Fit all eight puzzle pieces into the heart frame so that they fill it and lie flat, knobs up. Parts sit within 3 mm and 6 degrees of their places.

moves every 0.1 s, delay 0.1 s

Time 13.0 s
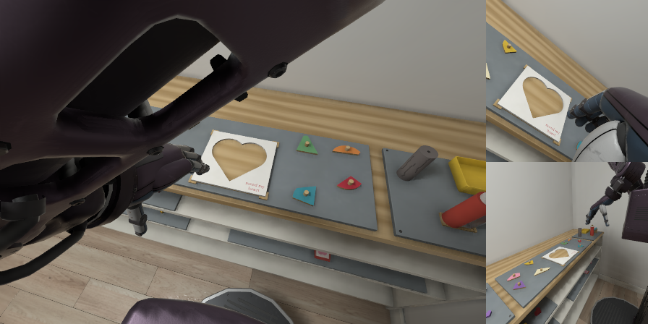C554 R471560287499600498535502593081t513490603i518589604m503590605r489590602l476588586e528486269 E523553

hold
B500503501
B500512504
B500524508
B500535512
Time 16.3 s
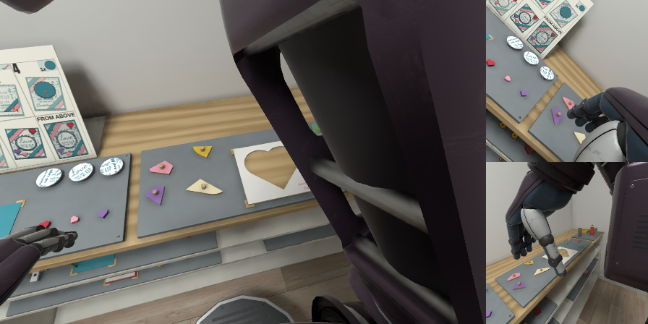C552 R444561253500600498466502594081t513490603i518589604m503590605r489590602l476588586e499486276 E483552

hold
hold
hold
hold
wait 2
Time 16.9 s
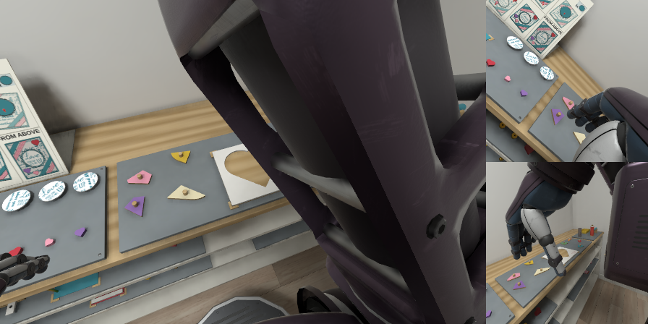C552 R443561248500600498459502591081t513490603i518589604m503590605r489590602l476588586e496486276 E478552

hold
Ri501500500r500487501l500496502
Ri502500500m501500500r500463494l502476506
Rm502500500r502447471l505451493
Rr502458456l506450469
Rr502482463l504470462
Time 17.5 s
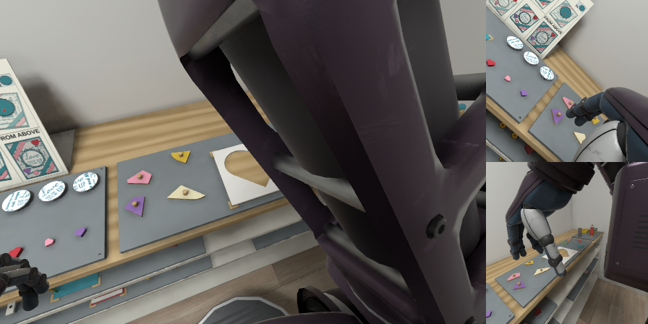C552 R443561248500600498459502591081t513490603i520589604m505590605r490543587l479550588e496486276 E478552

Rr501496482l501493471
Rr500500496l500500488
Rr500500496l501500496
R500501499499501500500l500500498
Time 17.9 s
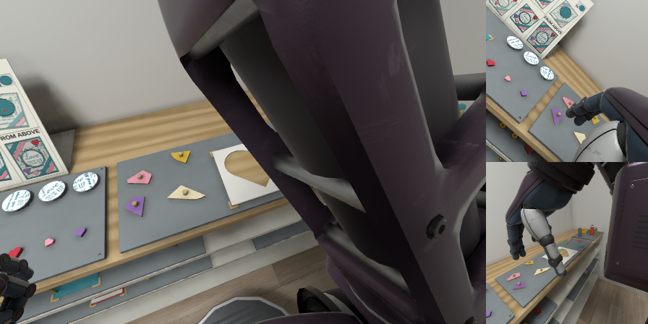C552 R443561248500600498459502591081t513489603i520589604m505590605r492534559l482532552e496486276 E478552

R502502498495504500500l500500499
R504505496489509501500e504499505
R506507493483514502500e507498506
R507508488477521503500e509498509
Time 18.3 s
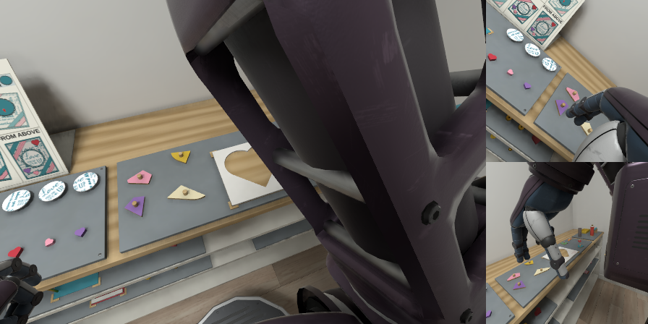C552 R443562247499599488466511594081t513489603i520589604m505590605r492534556l482532550e496486277 E478552

R507508484470529503500e510499513
R505505481464536503500e512499516
R501499479460544503500e515499519
R496492478455552502500e518501521
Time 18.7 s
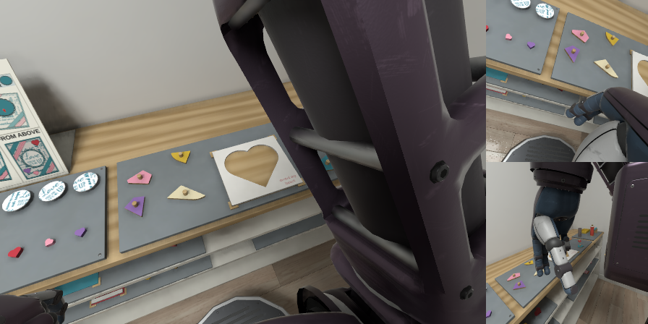C552 R444563242482586452504549587081t513489603i520589604m505590605r492534556l482532550e500485281 E478552

R488484481451560500500e520502523
R478475489448567498500e521503525
R470468503445573495500e523504526
R464465520443577492500
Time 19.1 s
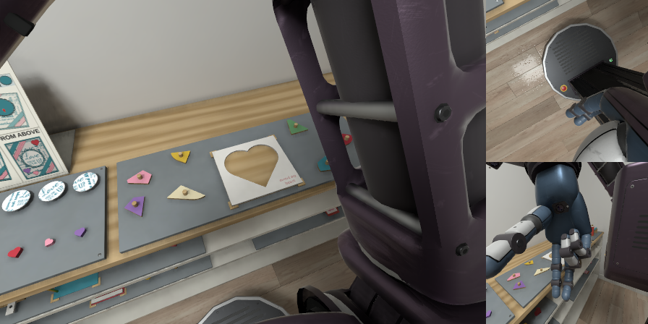C552 R438555241433548443551585512081t513489603i520589604m505590605r492534556l482532550e507486289 E478552

R462465540440581490500
R464469560438582489500
R472478578436582489500
R484490591437581489500
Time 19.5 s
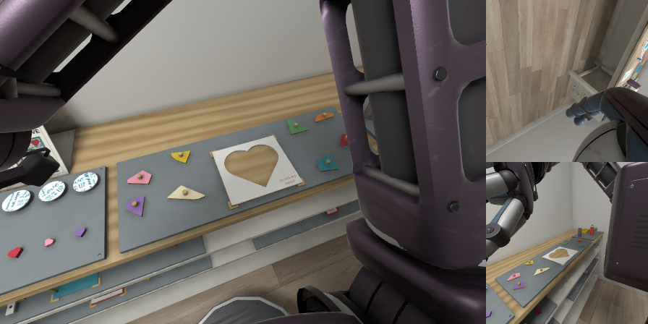C552 R429546260408538507510542410081t513489603i520589604m505590605r492534556l482532550e517488299 E478552

R499502600438581490500e528511520
R515515599441579492500
R531526592446576493500e526513518
R543534582451572493500
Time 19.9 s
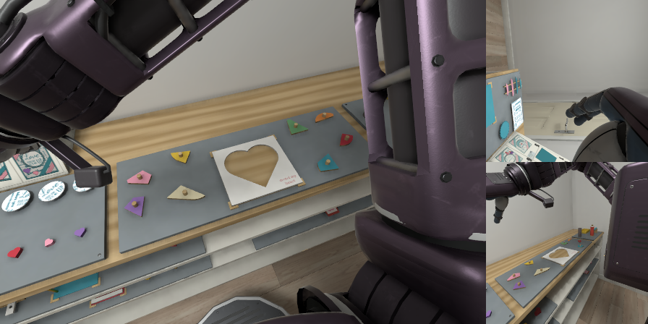C552 R432550292449575543419475447081t513489603i520589604m505590605r492534556l482532550e528493308 E478552

R550536567458565494500
R553537551465560494500
R553535538471554493500
R548530526477545493500
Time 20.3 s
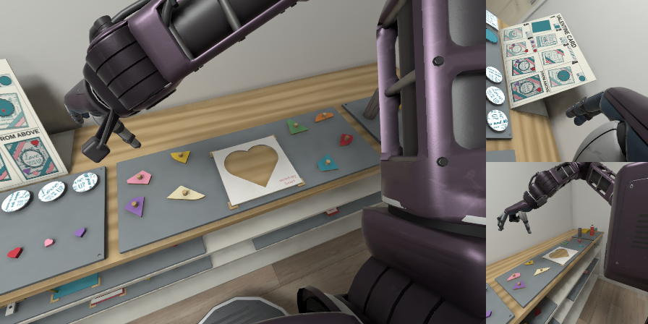C552 R449562314487597520412479543081t513489603i520589604m505590605r492534556l482532550e537498313 E478552

R541524517482536494500
R531517509488527495500
R520511504492518496500
R509505501
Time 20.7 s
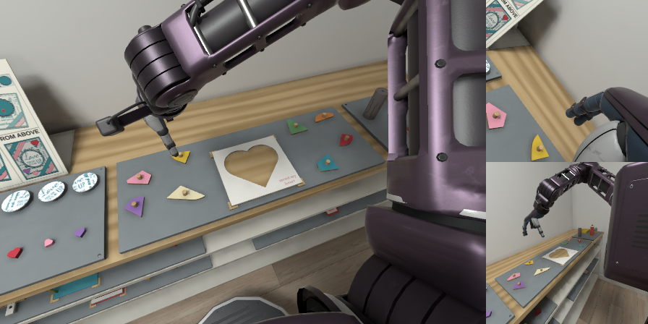C552 R463570321499600500440500580081t513489603i520589604m505590605r492534556l482532550e542501315 E478552

hold
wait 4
R499499498
hold
R499499498500501500500
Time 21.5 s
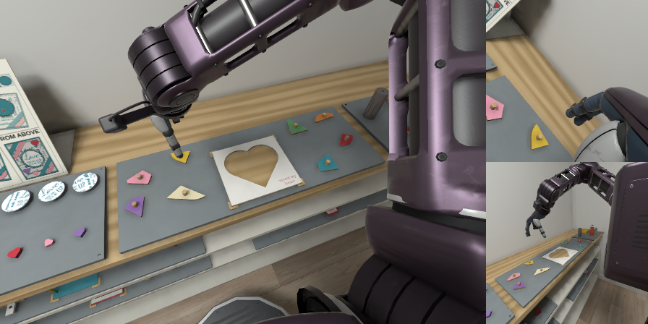C552 R464571322500600498443502582081t513489603i520589604m505590605r492534556l482532550e542501315 E478552

hold
hold
R503501502t500506501i500492501m500493500
R509501506t500512501i500485501m500488500
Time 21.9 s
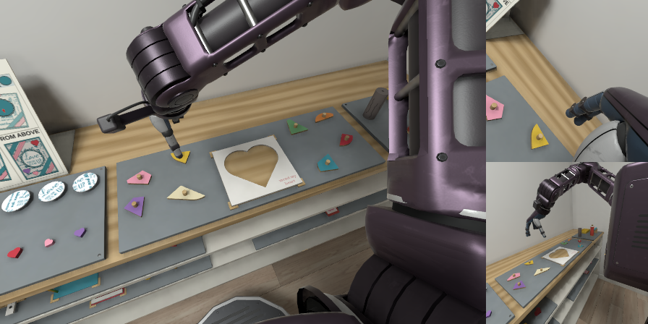C552 R464571321500600498444502583081t513489603i520589604m505590605r492534556l482532550e542501315 E478552

R516502510t500512501i500486501m500488500e517503500
R522502514500501500500t500512500i500489500m500488500
R528503518t500512500i500489500m500488500
R533504522500502500500t500513500i500489500m500488500
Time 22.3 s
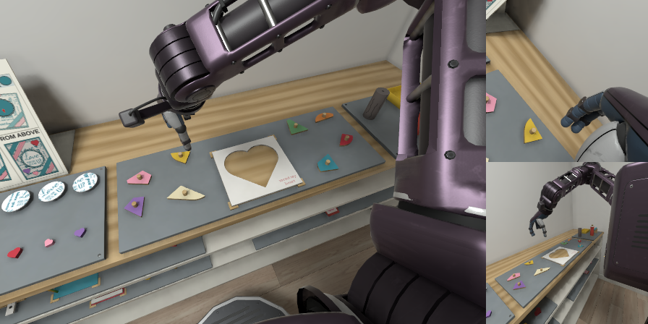C552 R471572326500600498445502583057t513504605i520572606m505574605r492534556l482532550e552503316 E478552

R536505525t500513500i500490500m500488500e540522502
R536505526500502499500t500505500i500499500m500498500
R537506527t501515497i500493498m500493498r500500498l500501498e540531500
R538507527501502499500t500501500i500498500m500498500r500499500l500501500
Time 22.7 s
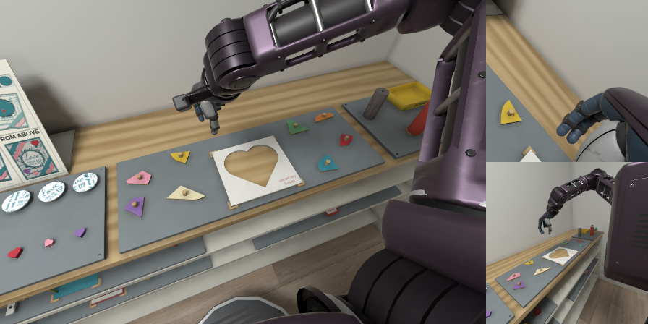C552 R483574335500600497446502584034t513516605i520562606m505563605r492534556l482532550e564510316 E478552

R539507527501502500500t501511497i499491498m500492498r500500499l500500499e538532494
R538506526500502500500t499496501i500501501m500499501r500500501l500500501
R538507526500502500500t500507499i500497500m500497500r500500499l501500500
R538507527t499495502i501503501m500502501r500500501
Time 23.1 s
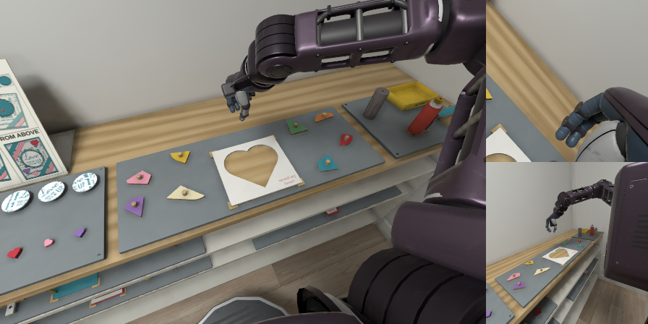C552 R498576346500600498448502585020t513524603i519556604m505558604r492534555l482533549e578521314 E478552

R538507527501502499500t500496501
R538507527500502499500e520522490
R538508527500502500500
R538509528500502500500i500501500
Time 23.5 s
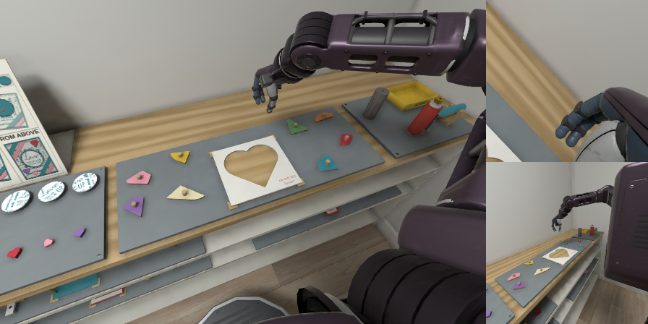C552 R513579358500600498450502587027t513520605i520559605m505559605r492534556l482533550e587528310 E478552

R537509527501502500500
R536509526501502500500
R538509526500502500500
R538510527500502499500
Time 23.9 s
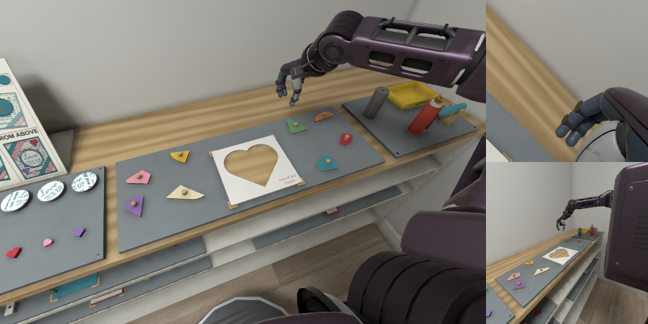C552 R528583369500600498452502588028t513519605i520560605m505560605r492534556l483533550e592534307 E478552

R538511526501503499500e501504500
R538513527
R537515527501502500500
R536518527500502500500
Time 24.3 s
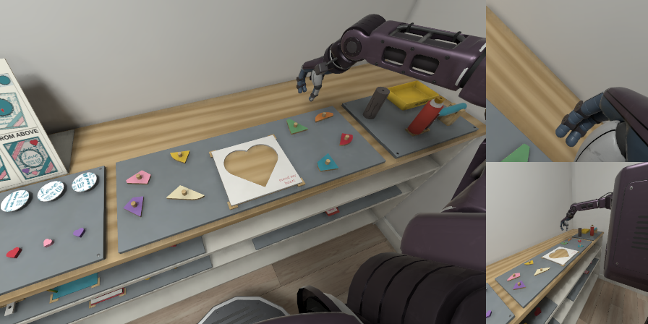C552 R544587380500600498455502589028t513519605i520560605m505560605r492534556l483533550e593536307 E478552

R534520525500502500500
R532522523501502499500
R527527520501502499500
R523530518
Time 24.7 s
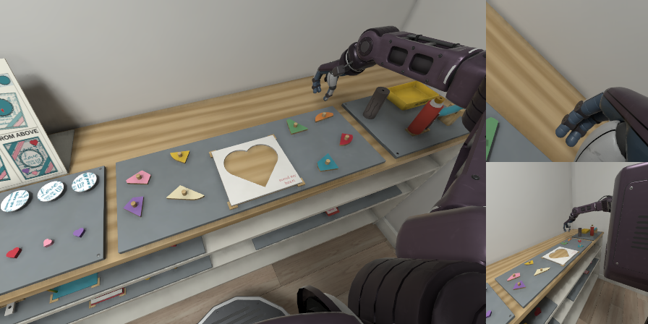C552 R557595391500600497457502590028t513519605i520560605m505560605r492534556l483533550e589540311 E478552

R517531513501502500500
R511528507
R506523503
R503516500
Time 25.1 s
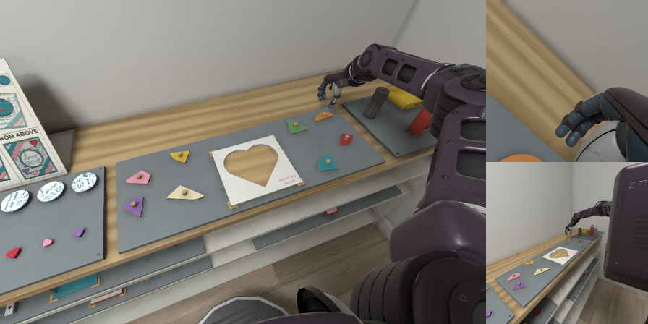C552 R565607397500600498459502591028t513519605i520560605m505560605r492534556l483533550e584548315 E478552

R500508499
R499502499
hold
hold
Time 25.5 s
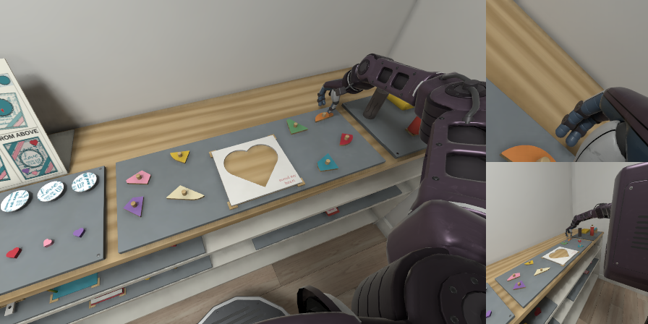C552 R566612397500600498459501591028t513519605i520560605m505560605r492534556l483533550e582550316 E478552

R500500498
R500501497
R500503497
R500504496
R500505496
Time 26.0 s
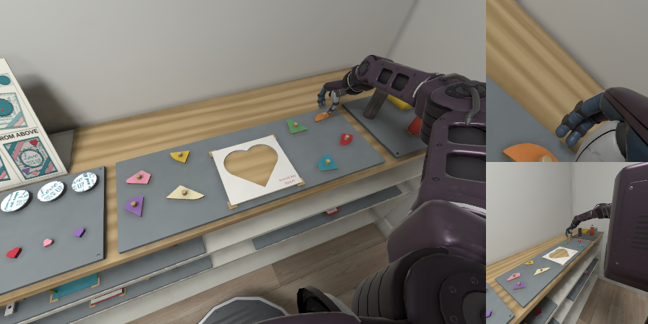C552 R566613397500600498459501591028t513519605i520560605m505560605r492534556l483533550e583551316 E478552

R500506496499500499500e499500500
R500507497
R500506498500500500500
R500506498
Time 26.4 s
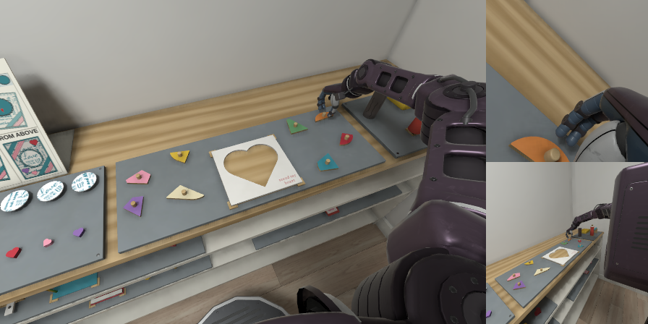C552 R566615396500600497459502591028t513519605i520560605m505560605r492534556l483533550e582551316 E478552

R500505498
R499504498
hold
hold
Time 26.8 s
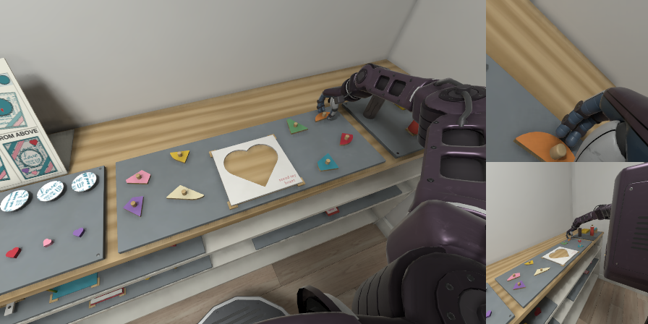C552 R566618396500600498459502591028t513519605i520560605m505560605r492534556l483533550e582552316 E478552

R499499499
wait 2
R499498499
R499497500
hold
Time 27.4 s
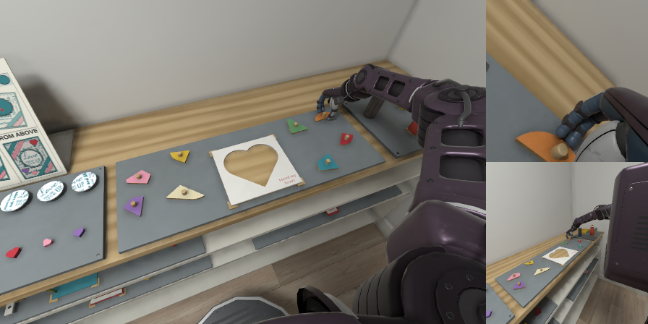C552 R566618396500600498459502591028t513519605i520560605m505560605r492534556l483533550e582552316 E478552

R499498499
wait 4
Rt500506500i500495500m500495500
hold
Ri500495500m500495500
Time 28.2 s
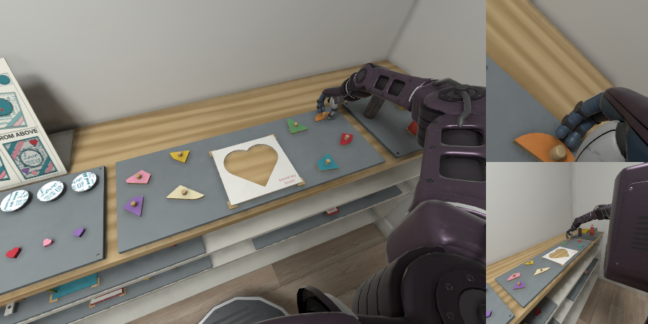C552 R566617396500600498459502591021t513523605i520556605m505556605r492534556l483533550e582552316 E478552

Rt500505500i500495500m500495500
Rt500504500i500495500m500495500
Rt500504500i500495500m500495500
Rt500505500i500494500m500495500
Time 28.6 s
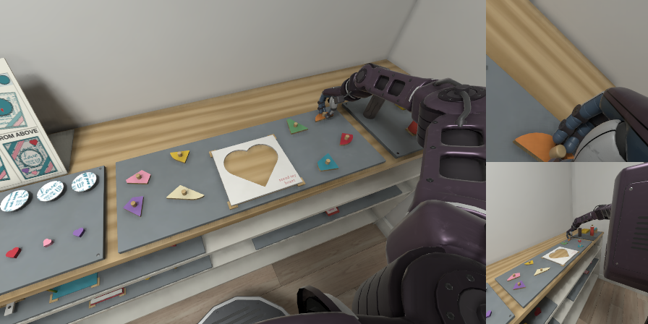C552 R566617396500600498459502591012t513527605i520551605m505551605r492534556l483533550e582552316 E478552

Rt500505500i500494500m500495500
Rt500505500i500494500m500495500
Rt500504499i499498499m500499499r500500499
Rt501508497i499497498m500497498r500500498l500500499
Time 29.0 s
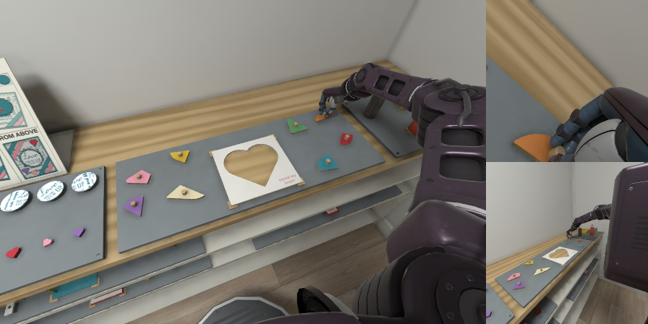C552 R566617396500600498459502591005t513529605i521547606m505548606r492534556l483533550e582552316 E478552

Rt501512495i498496497m500496497r500500497l500500498
Rt501511496
Rt501511496i498493498m499494497r500500498l500500498
Ri499493498r500500498l501500498
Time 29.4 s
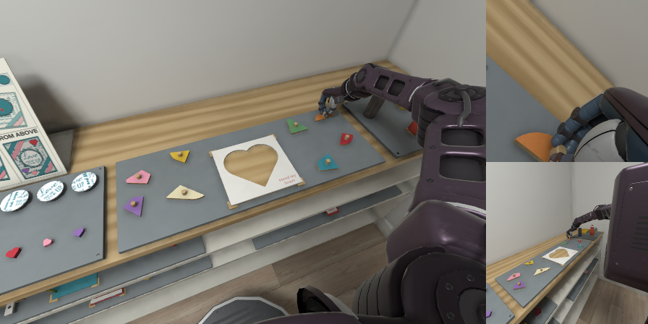C552 R566618396500600498459502591004t513531604i520548605m506548605r492534553l482533548e582552316 E478552

Rr500500498
Rm500494498r500500498l500500498
R499498499
R498495498r500500498l500500498
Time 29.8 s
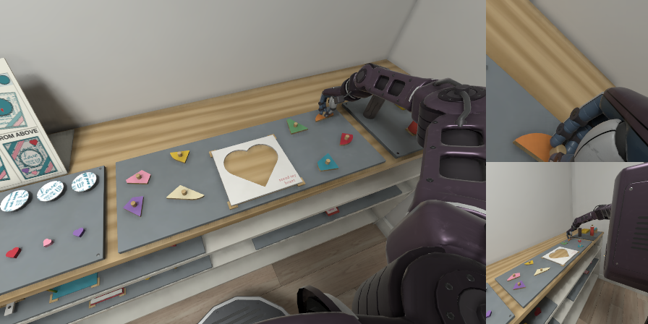C552 R566617396500600498459502591003t513531604i521547606m505547605r492533551l482533546e582552316 E478552

R496490497500501500500
R492486494500503500500
R488483490500504500500t500510497r500501498l500501499
R481483485500506500500
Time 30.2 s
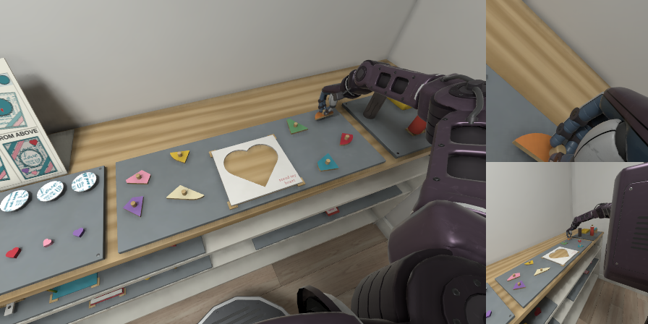C552 R564614395500600498461502592003t513531604i521547606m505547605r492533549l482533544e584550315 E478552

R476484481500509500500
R472486479500510500500e513488489
R470488478500511500500
R470491477500512500500
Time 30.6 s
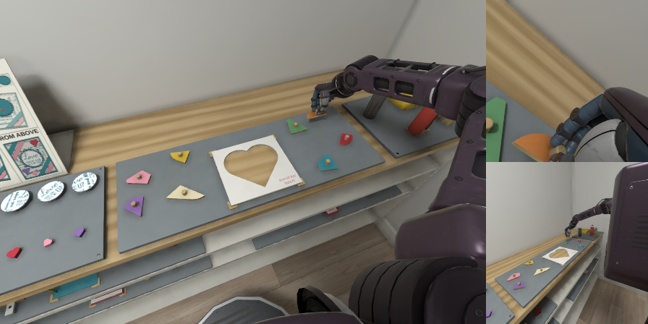C552 R555609388500600498472502596003t513531604i521547605m505547605r492534548l482534543e589544311 E478552

R469493477500512500500
R469495477500512500500
R469496477500512500500
R468498477500512500500
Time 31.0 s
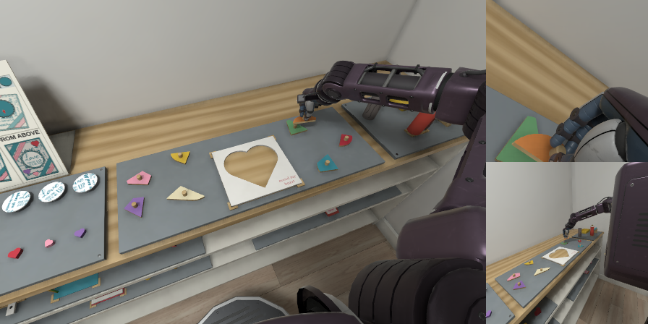C552 R541607379500600498490502599003t513531604i521547605m505547605r492534548l482534543e590542310 E478552

R468500478499512500500
R469501478499511500500
R469502477499511500500e485496512
R469504477500511500500
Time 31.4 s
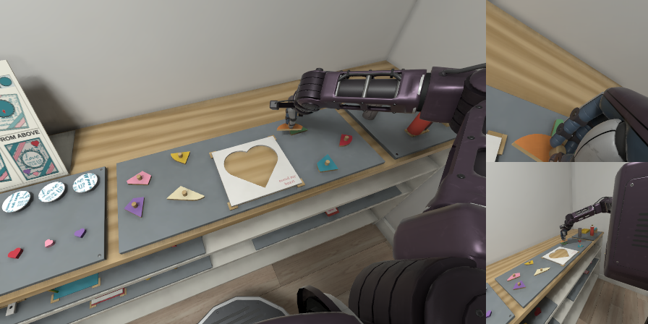C552 R530607372500600498504502600003t513531604i521547605m505547605r492534548l482534543e587542313 E478552

R469505478500512500500
R470508479500511500500e476497516
R472510480500510500500
R476511483500509500500
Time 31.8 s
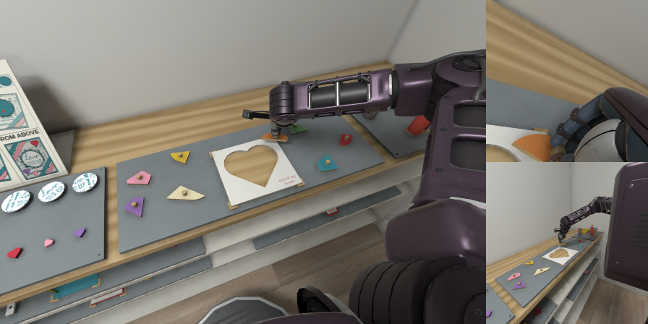C552 R518609365499600498519502598003t513531604i521547605m505547605r492534548l482534543e579541318 E478552

R482512487499507500500
R489512491499504500500
R494511495
R497507497
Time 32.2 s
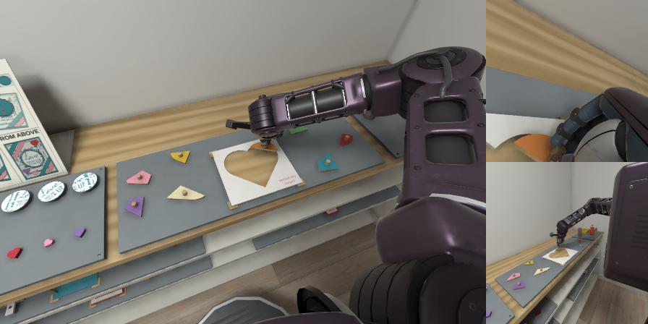C552 R512614361499600498528502596003t513531604i521547605m505547605r492534548l482534543e571543323 E478552

hold
hold
hold
R500499500501502500500
R500499501502504500500t502510497i498493498r500501499l500501499e495498502
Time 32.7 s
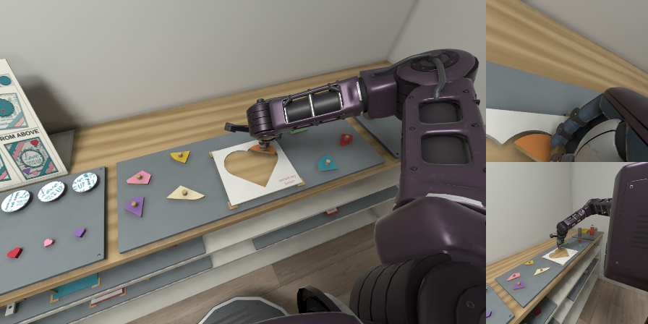C552 R511615361499600498528502596003t513531604i521547605m505547605r492534548l482534543e570543323 E478552

R499499501503505499500
R499499501504505499500e492495503
R499500500504504499500
R500500500503504499500e492495503
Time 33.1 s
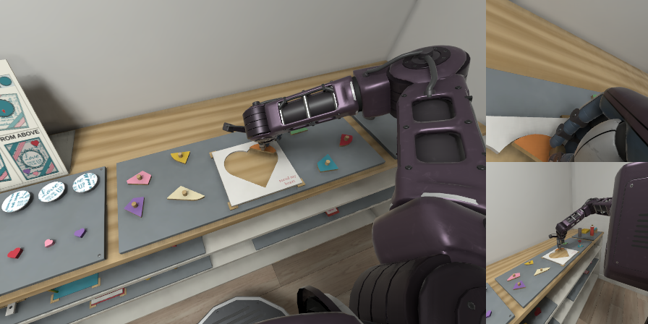C552 R511615362500600502534498594003t513531605i521547606m505547605r492535547l482535542e568542324 E478552

R500501500
R500502500
R500503499
R499502499
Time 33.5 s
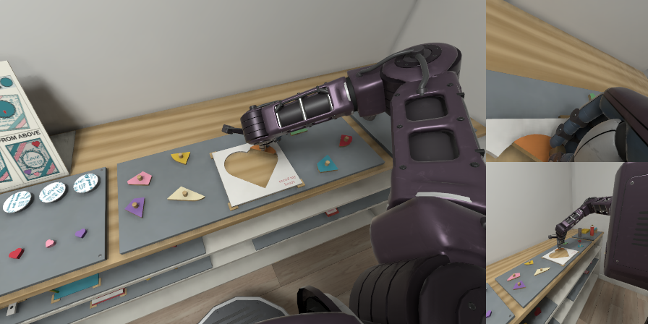C552 R512617362501600504536496593003t513531605i521547606m505547605r492535547l482535542e566542325 E478552

R499502499
hold
hold
hold
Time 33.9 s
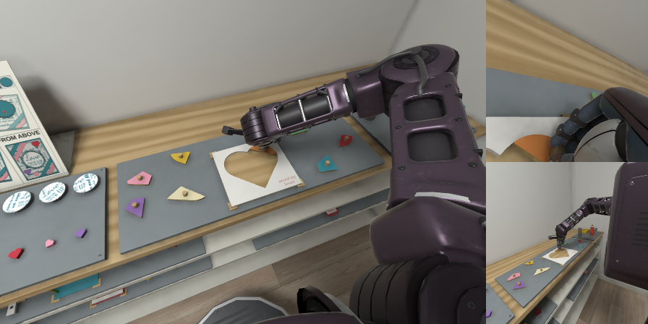C552 R512618362501600504536496593003t513531605i521547606m505547605r492535547l482535542e566543325 E478552

R500500499500499500500
hold
R500501499500499500500
hold
Ri498492497r499501500
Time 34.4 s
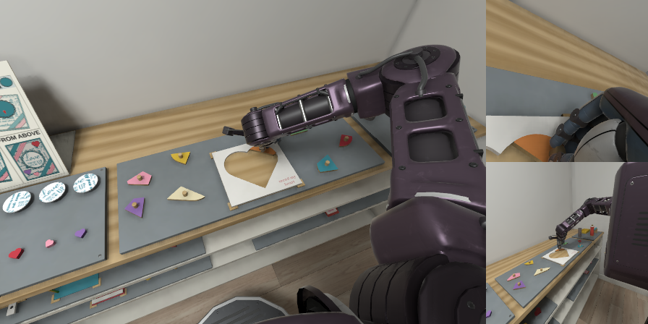C552 R512618362500600504535496594003t513531605i521546606m505546605r491536547l482535542e566543325 E478552

R500500499
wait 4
R501501499
hold
hold
hold
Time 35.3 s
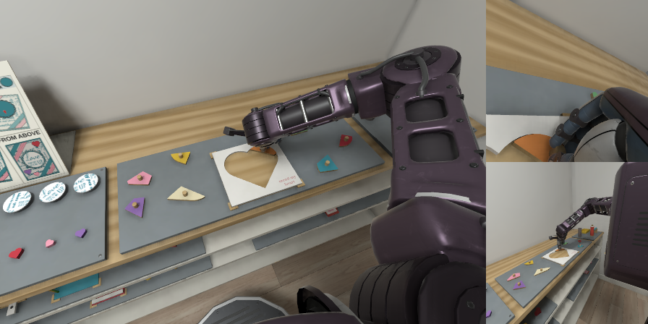C552 R512618362500600504535496594003t513531605i521546606m505546605r491536547l482535542e566543325 E478552

R499501499500499499500
hold
R499501499500499500500
hold
hold
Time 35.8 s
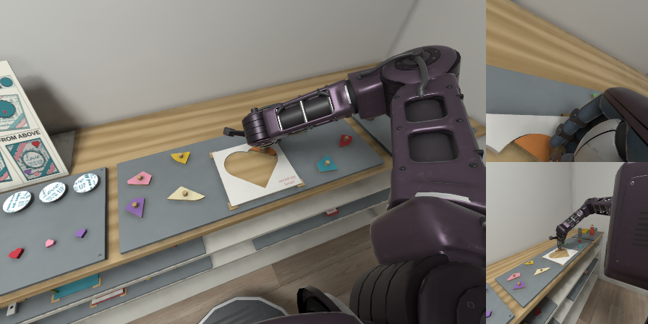C552 R512618362501600504534496594003t513531605i521546606m505546605r491536547l482535542e566543325 E478552

hold
R499500499
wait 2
Rt500505498i498496498m500498499
Rt500501500i500499500m500499500
Rt500498500i500502500m500502500
R499500499t500496500i500504500m500504500
Rt500491500i501511500m500510500r500500501l500500501
Rt500491500i500511499m500510500r500500503l500498504
Rt500495500i499506500m500506500r500499503l500499503
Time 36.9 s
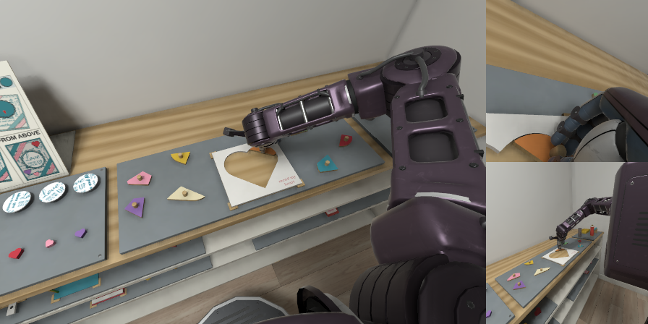C552 R512619362501600504534496594016t513525605i521554606m505553605r491536548l482535543e566543325 E478552

Rt500499500i499501500r500498505l501498505
Ri499498500r500499503l500500503
Rm500499500r500500503
Rr500500502l500500501
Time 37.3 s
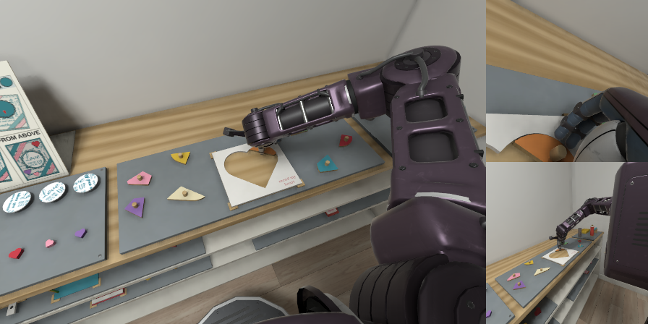C552 R512619362501600504534496594022t513522605i520556605m505557605r491534553l481533548e566543325 E478552

Rl501500501
hold
Rr500500501l500500501
hold
R499499499
R499497499
R499495499r500499501
R500493499
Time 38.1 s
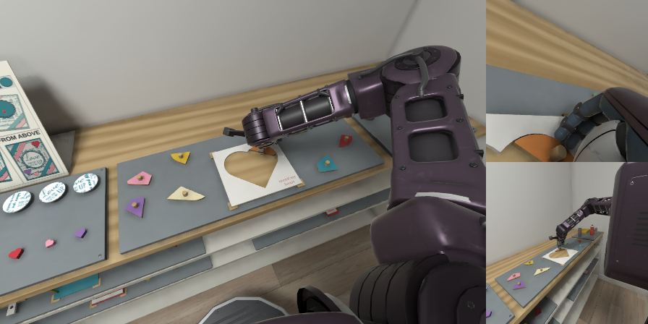C552 R512618362501600504534496594022t513522605i520556605m505556605r491534555l482533550e566543325 E478552

R500492499
R501490500500499500500
R503490502500497500500
R506490505500493500500
